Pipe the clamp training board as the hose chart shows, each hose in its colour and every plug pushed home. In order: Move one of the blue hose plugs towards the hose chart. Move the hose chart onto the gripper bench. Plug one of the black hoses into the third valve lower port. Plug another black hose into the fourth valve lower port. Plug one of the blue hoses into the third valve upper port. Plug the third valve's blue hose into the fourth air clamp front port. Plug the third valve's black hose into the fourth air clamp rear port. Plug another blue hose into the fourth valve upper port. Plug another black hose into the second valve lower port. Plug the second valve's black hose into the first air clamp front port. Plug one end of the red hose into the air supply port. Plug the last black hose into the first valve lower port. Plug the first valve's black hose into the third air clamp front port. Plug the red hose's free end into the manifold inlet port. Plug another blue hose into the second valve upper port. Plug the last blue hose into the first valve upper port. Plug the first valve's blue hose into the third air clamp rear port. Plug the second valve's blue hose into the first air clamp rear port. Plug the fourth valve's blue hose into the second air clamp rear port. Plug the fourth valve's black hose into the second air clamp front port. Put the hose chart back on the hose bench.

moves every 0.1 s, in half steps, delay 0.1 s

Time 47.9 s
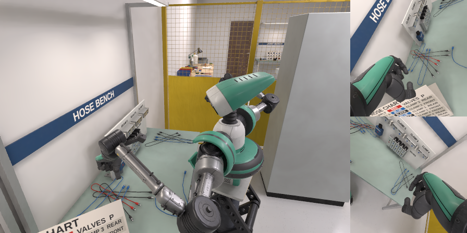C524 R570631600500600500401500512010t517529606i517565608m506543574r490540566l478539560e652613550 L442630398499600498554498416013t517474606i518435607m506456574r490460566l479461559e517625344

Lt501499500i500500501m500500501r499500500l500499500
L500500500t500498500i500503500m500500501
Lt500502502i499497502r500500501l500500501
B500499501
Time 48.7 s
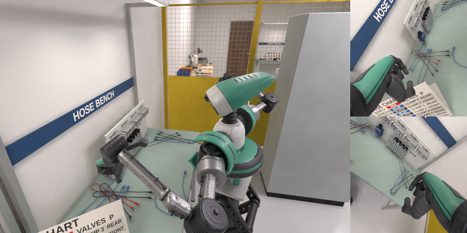C524 R567630603500600501400500509010t517529606i517565608m506543574r490540566l478539560e651613559 L444631396499600500556500417010t517471607i518435608m506456574r490460566l479461560e524625349

L504494514 B514451540
B516444546
B517440550
B518438552
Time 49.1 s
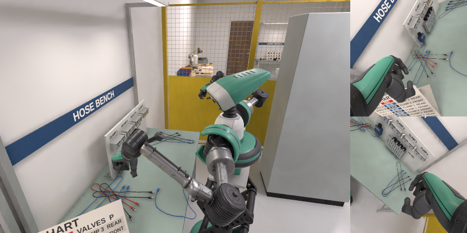C524 R556631624499600500400499497010t517529606i517565608m506543574r490540566l478539560e644613591 L459630404499600500565500424010t517471607i518435608m506456574r490460566l479461560e544625366

B518440551
B517443547
B514449542
B512457535
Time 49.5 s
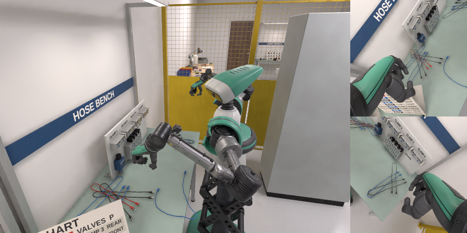C524 R539631646500600500401500483010t517529606i517565608m506543574r490540566l478539560e631613624 L473630414499600499575500434010t517471607i518435608m506456574r490460566l479461560e563625387

B509468527
B506480517
hold
hold
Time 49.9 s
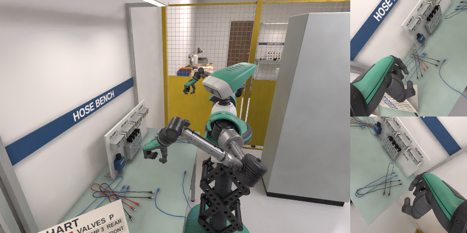C524 R530632656500600499403500477010t517529606i517565608m506543574r490540566l478539560e625613636 L480630420499600499580500439010t517471607i518435608m506456574r490460566l479461560e569625397

hold
hold
hold
hold
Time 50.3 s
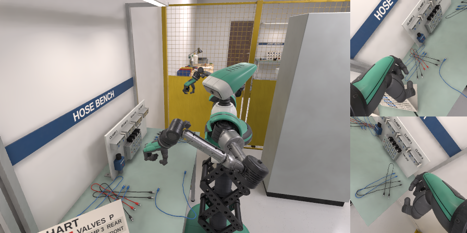C524 R530631654500600500403500477010t517529606i517565608m506543574r490540566l478539560e625613636 L480631418499600500580500439010t517471607i518435608m506456574r490460566l479461560e569625396

hold
hold
hold
hold
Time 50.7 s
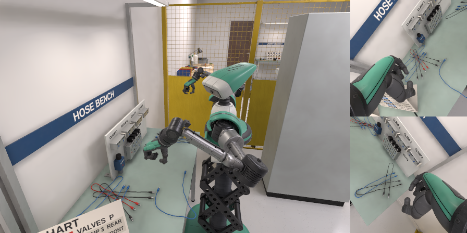C524 R530631655500600500403500477010t517529606i517565608m506543574r490540566l478539560e625613636 L480630419499600499580500439010t517471607i518435608m506456574r490460566l479461560e569625396

hold
E490508
E465526
E432550
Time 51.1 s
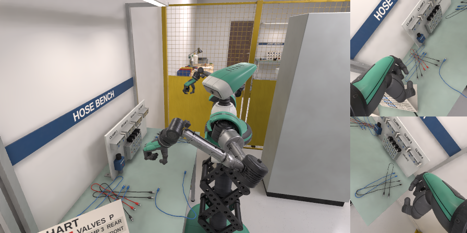C524 R530631655500600500403500477010t517529606i517565608m506543574r490540566l478539560e625613636 L480630419499600499580500439010t517471607i518435608m506456574r490460566l479461560e569625396

E404571
E393578
E405570
E436547
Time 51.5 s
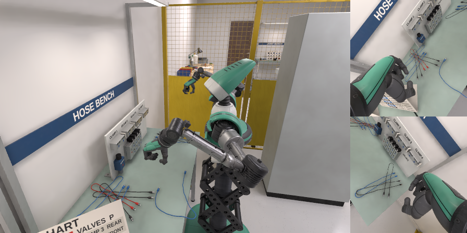C524 R530631655500600500403500477010t517529606i517565608m506543574r490540566l478539560e625613636 L480630419499600499580500439010t517471607i518435608m506456574r490460566l479461560e569625396

hold
hold
hold
hold
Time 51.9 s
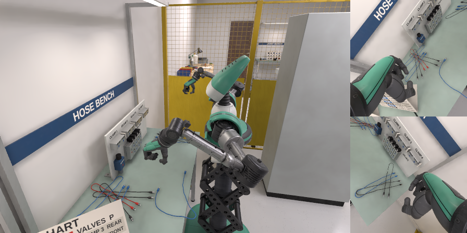C524 R530631655500600500403500477010t517529606i517565608m506543574r490540566l478539560e625613636 L480630419499600499580500439010t517471607i518435608m506456574r490460566l479461560e569625396

hold
hold
R480500502t500498500i500502500
R460500504500498500500t499492501i499508500
R444506504495484497500t498489501i498513500
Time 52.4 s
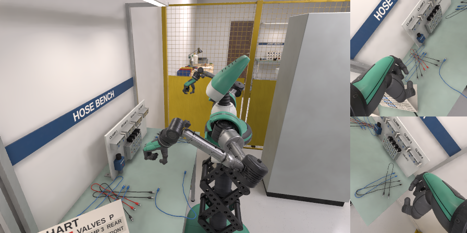C524 R528631655500600500403500477012t517528606i517566608m506543574r490540566l478539560e622613638 L480630419499600499580500439010t517471607i518435608m506456574r490460566l479461560e569625396

R436514505492468493500t498486507i498516508
R430524507490454492500t498485513i498517516
R430536507488446492500t499485515i499512515
R435548503488442492500t502491510i500506508
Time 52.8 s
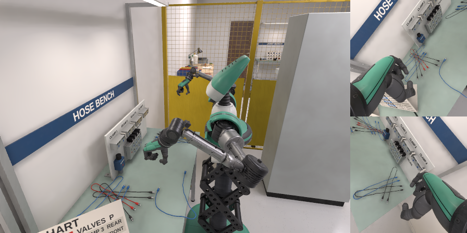C524 R515634656505600495411502454041t515510617i514588621m506543574r490540566l478539560e602617648 L480630419499600499580500439010t517471607i518435608m506456574r490460566l479461560e569625396

R443558502490440492500t502496504
R453568500492440493500
R461574498492440493500t500499500
R467584499494440493500t499499500
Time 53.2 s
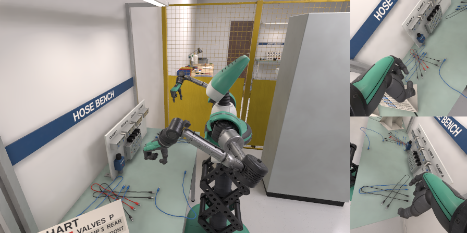C524 R504647656513599491438501421048t517504624i515591625m506543574r490540566l478539560e579625651 L480630419499600499580500439010t517471607i518435608m506456574r490460566l479461560e569625396

R469592498495440495500t498499500
R475598499495440497500
R482600500497440496500
R487604499500440498500e432518480
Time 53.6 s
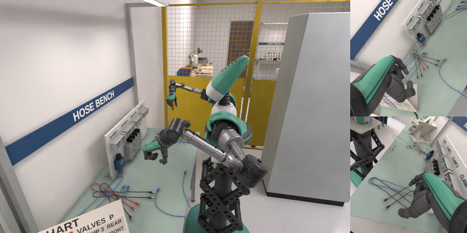C524 R498666656520598493477498403049t515503624i515591625m506543574r490540566l478539560e562632647 L480630419499600499580500439010t517471607i518435608m506456574r490460566l479461560e569625396

R491604498500440498500e440510476
R494602501500440500500e439510474
R494602501500438502500e441516472
R496602501500438502500
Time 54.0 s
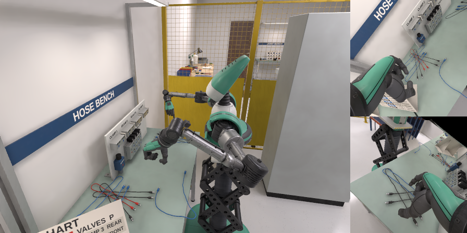C524 R497688656522598501519497402049t515503624i515591625m506543574r490540566l478539560e549635642 L480630419499600499580500439010t517471607i518435608m506456574r490460566l479461560e569625396

R500598498503440504500
R502588498503448504500
R501578496503458504500
R502564498502476502500
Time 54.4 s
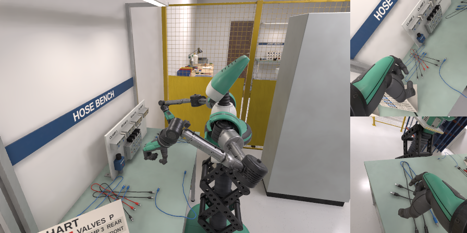C524 R496707657518598510555499417049t515503624i515591625m506543574r490540566l478539560e543641637 L480630419500600499580500439010t517471607i518435608m506456574r490460566l479461560e569625396

R502550498500490500500
R500528500500498500500
hold
hold
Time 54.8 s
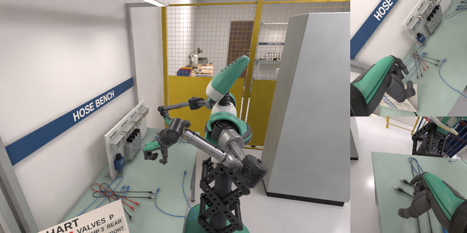C524 R496716656517598512561499421049t515503624i515591625m506543574r490540566l478539560e540644634 L480630419499600499580500439010t517471607i518435608m506456574r490460566l479461560e569625396

hold
hold
R513518512500504500500
R523534522500508502500
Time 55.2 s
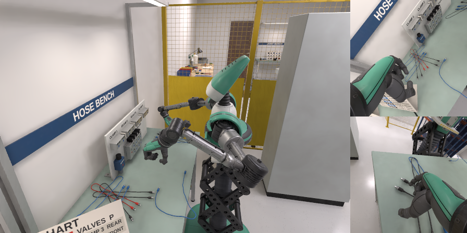C524 R496716656517598512561499421049t515503624i515591625m506543574r490540566l478539560e541644634 L480630419499600499580500439010t517471607i518435608m506456574r490460566l479461560e569625396

R520540518500508500500
R508532507
R502520498
Rt500501499i500497496
